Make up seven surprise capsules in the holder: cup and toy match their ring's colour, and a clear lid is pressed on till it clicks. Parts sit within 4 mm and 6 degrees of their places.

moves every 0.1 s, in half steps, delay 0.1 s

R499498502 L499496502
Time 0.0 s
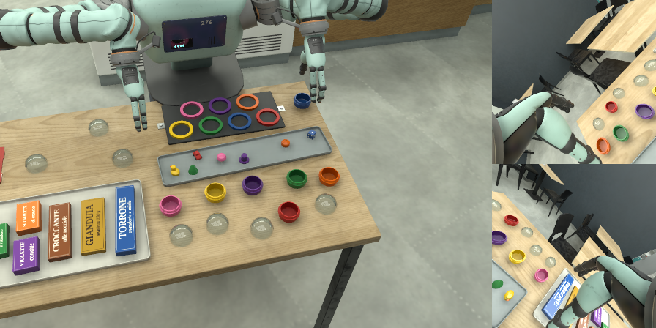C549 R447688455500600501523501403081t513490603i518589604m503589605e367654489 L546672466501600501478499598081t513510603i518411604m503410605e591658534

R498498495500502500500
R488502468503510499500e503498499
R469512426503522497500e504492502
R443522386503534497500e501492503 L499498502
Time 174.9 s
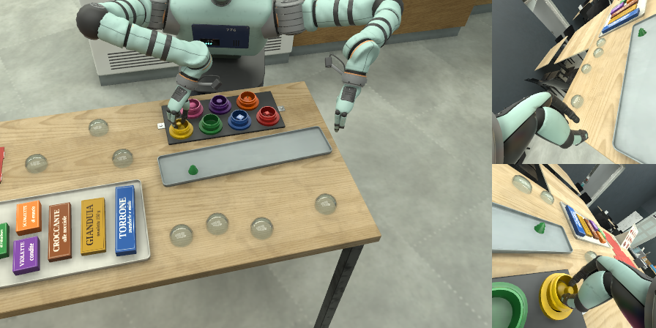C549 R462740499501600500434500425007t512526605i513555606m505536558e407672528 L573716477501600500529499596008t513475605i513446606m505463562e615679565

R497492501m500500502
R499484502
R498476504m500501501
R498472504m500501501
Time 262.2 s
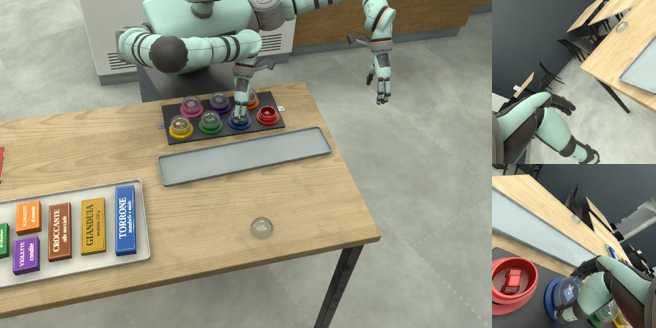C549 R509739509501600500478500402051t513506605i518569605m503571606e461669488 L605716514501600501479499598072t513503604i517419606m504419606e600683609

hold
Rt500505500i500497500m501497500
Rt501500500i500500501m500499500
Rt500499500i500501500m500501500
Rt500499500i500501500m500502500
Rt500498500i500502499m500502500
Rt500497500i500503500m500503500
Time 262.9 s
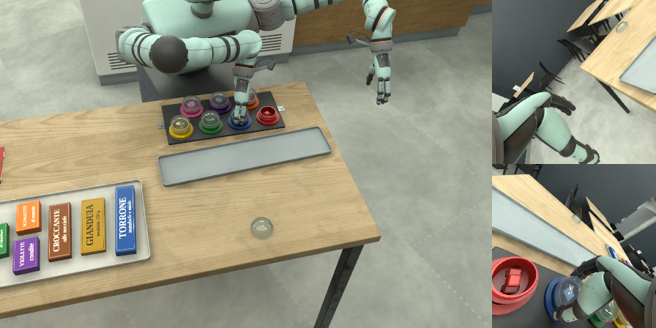C549 R509739509501600500478500402055t513504605i518571606m503573606e461669488 L605716514501600501479499598072t513503604i517419606m504419606e600683609

Rt500492500i500510500m500508500
Rt500494500i500510500
hold
hold
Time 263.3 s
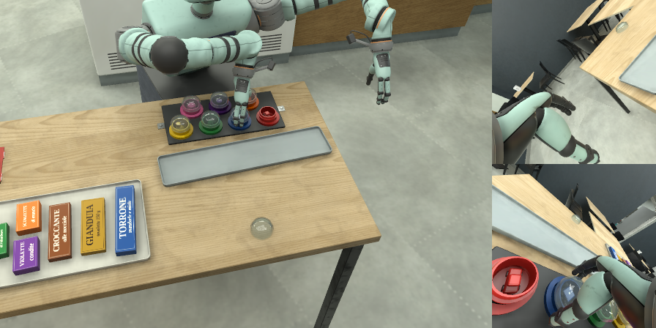C549 R509739509501600500478500402069t513498605i518579606m503580606e461669488 L605716514501600501479499598072t513503604i517419606m504419606e600683609

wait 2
R497492501
R497484501
R499470497
R499454493
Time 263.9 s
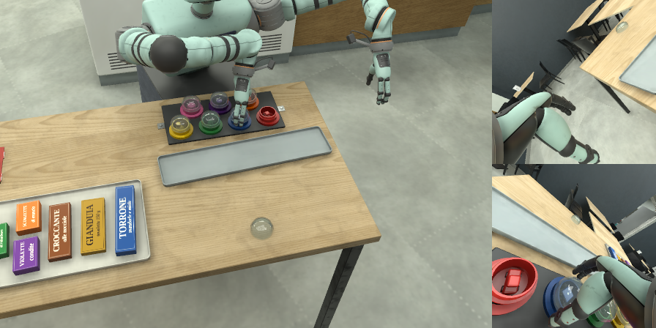C549 R509738509501600500478500402072t513497605i518582605m503582606e460668489 L605716514501600501479499598072t513503604i517419606m504419606e600683609

R499452471500498500500
R506460437e459492484
R508474412500498500500
R509488399
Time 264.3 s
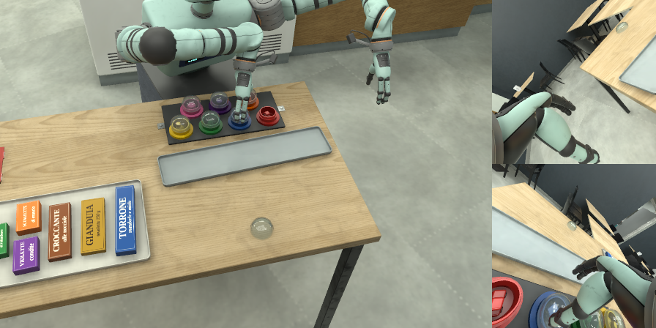C549 R510729501501600501479501402072t513497605i518582605m503582606e453663488 L605716514501600501479499598072t513503604i517419606m504419606e600683609

R508494397500498500500
R510496397498496499500
R511496400
R510496397499496497500
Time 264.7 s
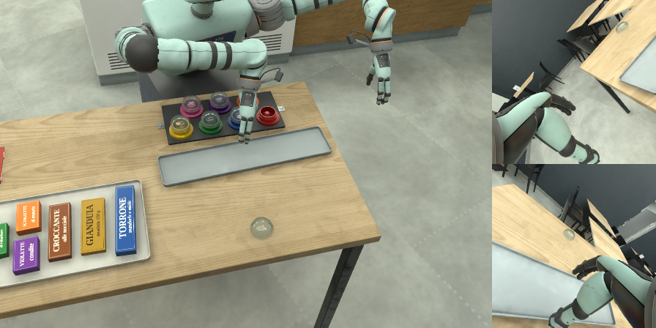C549 R513727479500600501481501402072t513497605i518582605m503582606e446665484 L605716514501600501479499598072t513503604i517419606m504419606e600683609

R510498396
R510498397498498499500
R511498398496496498500
R511498398e517538486
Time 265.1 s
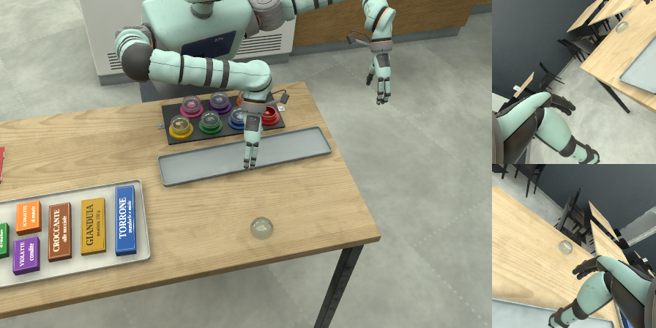C549 R515727458500600502483502402072t513497605i518582605m503582606e445670481 L605716514501600501479499598072t513503604i517419606m504419606e600683609

R510498397498498499500e526542490
R510500397498496499500
R510506402
R509512410496498498500
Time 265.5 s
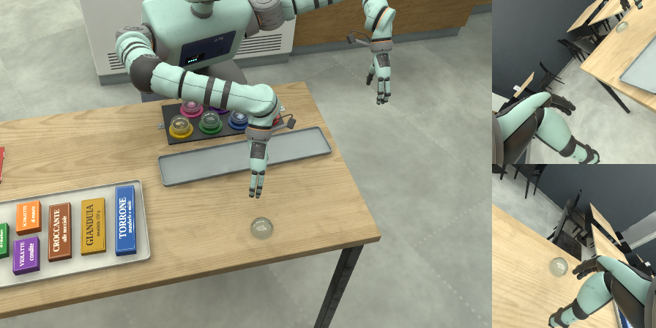C549 R518727432500600502485502401072t513497605i518582605m503582606e449677479 L605716514501600501479499598072t513503604i517419606m504419606e600683609

R508520425
R506530446496498498500
R503530468
R501524487
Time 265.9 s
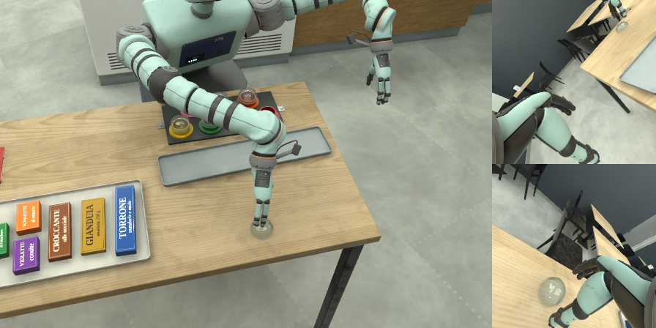C549 R520731417500600502486502401072t513497605i518582605m503582606e459687480 L605716514501600501479499598072t513503604i517419606m504419606e600683609

R498514499498498499500
hold
hold
hold
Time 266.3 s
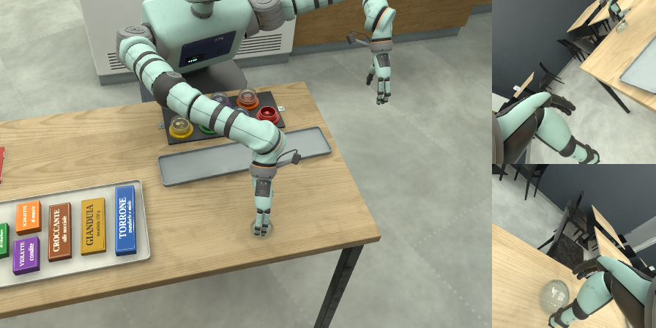C549 R521736413500600501487501401072t513497605i518582605m503582606e461690480 L605716514501600501479499598072t513503604i517419606m504419606e600683609

hold
R497498503
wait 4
R496496505
hold
R494496504
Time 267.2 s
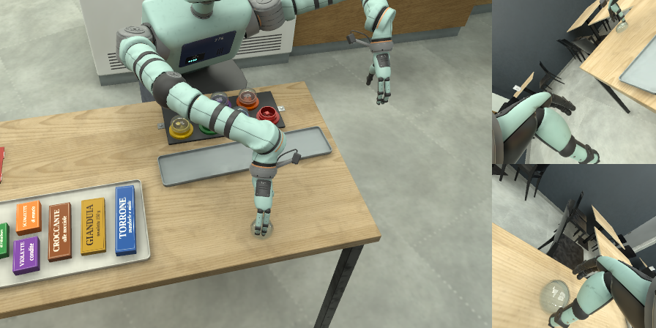C549 R521736413500600501487501401072t513497605i518582605m503582606e461690480 L605716514501600501479499598072t513503604i517419606m504419606e600683609

hold
hold
hold
R497506501
R496514500
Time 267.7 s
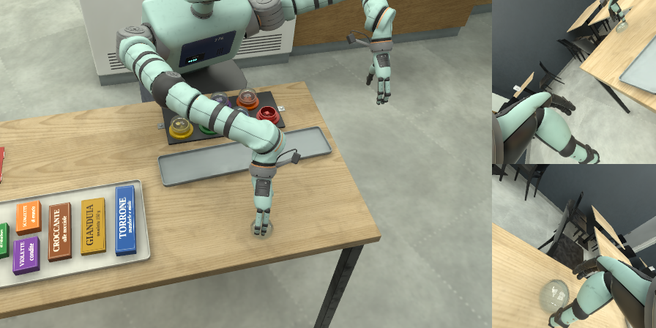C549 R521736414500600501487501401072t513497605i518582605m503582606e460689480 L605716514501600501479499598072t513503604i517419606m504419606e600683609

R496524500
R495532502
R497530503
R497522503
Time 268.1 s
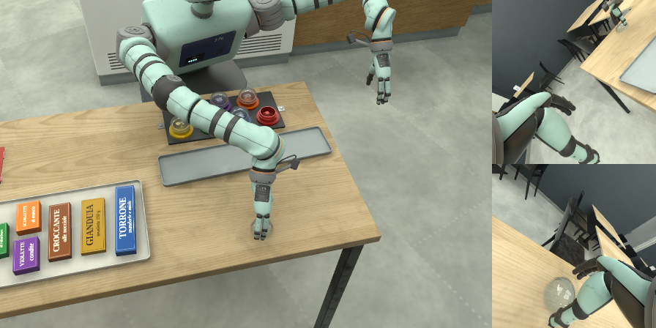C549 R521740413500600501487501401072t513497605i518582605m503582606e460692479 L605716514501600501479499598072t513503604i517419606m504419606e600683609

R494514504
R495508502
hold
hold
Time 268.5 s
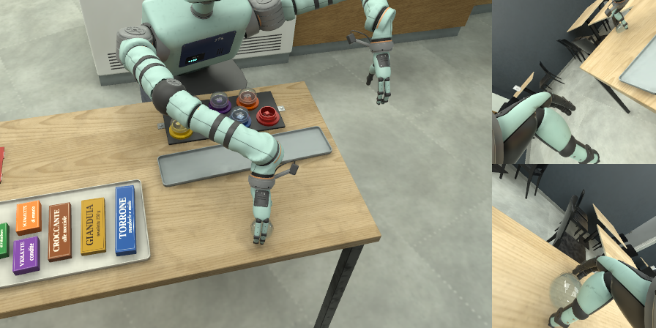C549 R521746413500600501487501401072t513497605i518582605m503582606e460695479 L605716514501600501479499598072t513503604i517419606m504419606e600683609

hold
Rt500505500i500494500m500495500
Rt500510500i500489500m500490500
Rt499511500i500488500m500489500
Rt499510500i500488500m500488500
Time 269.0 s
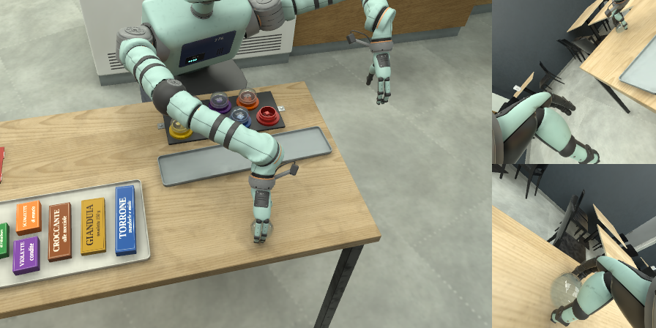C549 R521746413500600501487501401058t513504605i518574605m503575606e460695479 L605716514501600501479499598072t513503604i517419606m504419606e600683609

Rt500498500i500501500m500488500
Rt501503500i500499500m500501499
Rt501510500i500497500
Rt500516500i500493500m501502499
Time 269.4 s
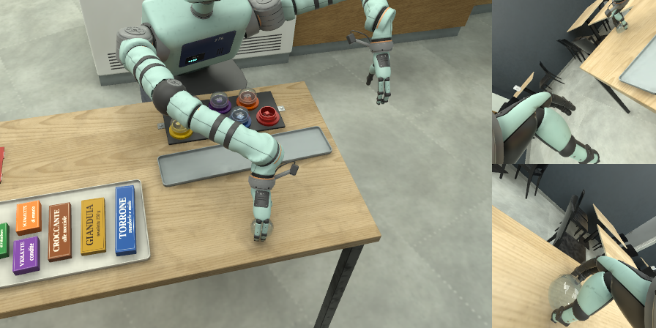C549 R521746413500600501487501401055t513503605i518571605m503570606e460695479 L605716514501600501479499598072t513503604i517419606m504419606e600683609

R497492503t500512500m501498500
R497482503i499492500m500496500
R495466507
R494448513498498499500
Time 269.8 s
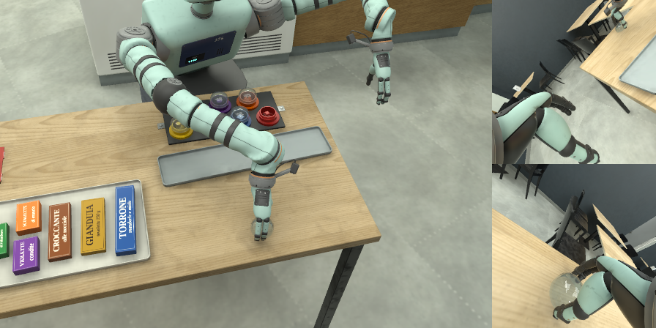C549 R521743413500600501487501401053t513506605i518572606m503571605e460694479 L605716514501600501479499598072t513503604i517419606m504419606e600683609

R498444534500494500500
R503448564501492498500
R504462591501492498500
R503478604502490501500e466468498
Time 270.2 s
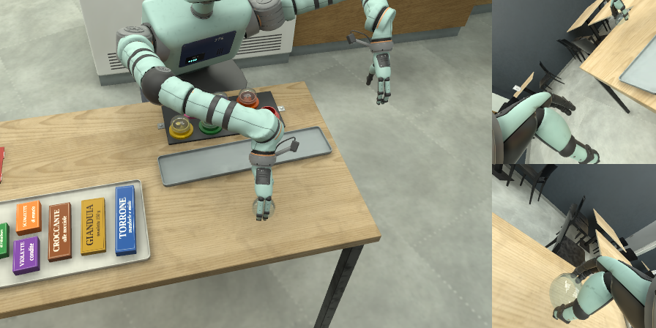C549 R522733423501600500492500400053t513506605i517572606m503571605e455685478 L605716514501600501479499598072t513503604i517419606m504419606e600683609

R505488609502490501500e478480499
R507494610502490501500e488480503
R507496610502490501500
R509500611504490502500
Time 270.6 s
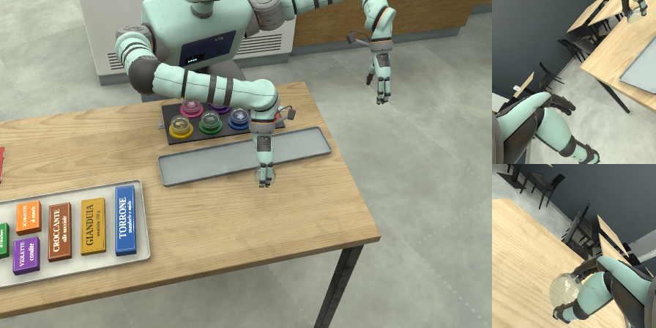C549 R523731447501600499500499400053t513506605i517572606m503571605e448677478 L605717514501600501479499598072t513503604i517419606m504419606e600683609

R509496611504490502500
R504498611502490501500
R505498609503490499500
R508498608502490501500
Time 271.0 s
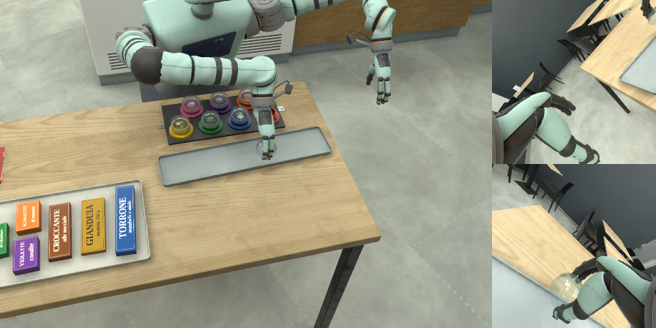C549 R525731471501600500507500400053t513506605i517572606m503571605e449672481 L605716514501600501479499598072t513503604i517419606m504419606e600683609

R508498608502490501500
R507498610502490501500
R506500607502490501500
R506498603502490501500e544500524
